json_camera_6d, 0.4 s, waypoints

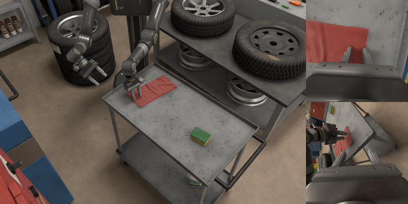R -316 -138 1605, 73 65 23, -68 63 39, 70. L -98 -38 1606, 18 77 61, -78 49 -39, 35. Camera 2001, -3 -66 -76
{"right": {"position": [-0.316, -0.138, 1.605], "rotation": [-0.109, 0.435, -0.894, -0.678, 0.625, 0.387], "gripper": 0.070}, "left": {"position": [-0.098, -0.038, 1.606], "rotation": [0.602, 0.400, -0.691, -0.777, 0.492, -0.392], "gripper": 0.035}}

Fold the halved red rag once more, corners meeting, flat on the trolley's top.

{"right": {"position": [-0.316, -0.138, 1.605], "rotation": [-0.109, 0.435, -0.894, -0.678, 0.625, 0.387], "gripper": 0.070}, "left": {"position": [-0.097, -0.028, 1.616], "rotation": [0.602, 0.399, -0.692, -0.778, 0.490, -0.393], "gripper": 0.035}}
